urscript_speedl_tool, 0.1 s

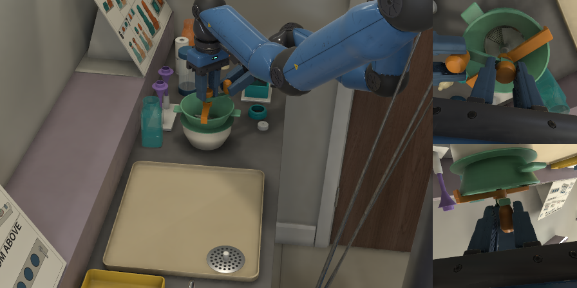R 54 887 1511, -74 35 -58, 62 0 -78, 24. L 1 887 1479, 0 100 0, -78 0 -62, 27. Base. Camera 1034, 2 58 82, 100 -3 0

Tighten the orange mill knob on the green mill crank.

speedl(in_tool([0.000, 0.000, 0.000, 0.00, 0.00, 0.00]), a=5) # right
rq_move(190) # right
speedl(in_tool([0.000, 0.001, 0.010, 0.06, 0.08, 0.59]), a=5) # left
rq_move(198) # left
set_base([0.000, 0.000, 0.00])
